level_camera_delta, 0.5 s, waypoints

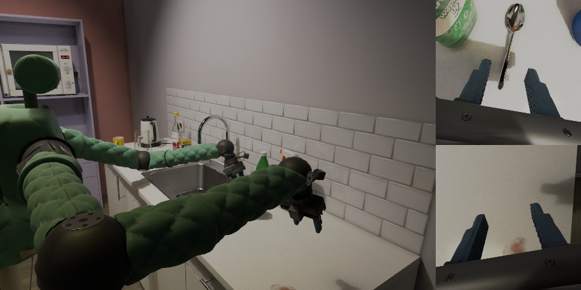R 256 436 762, 33 87 37, 74 0 -67, 55. L 121 564 1332, 41 86 -29, -57 0 -82, 44. Camera 1533, 0 26 97, 100 0 0

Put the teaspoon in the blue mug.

R500500500 L500546501500500500496
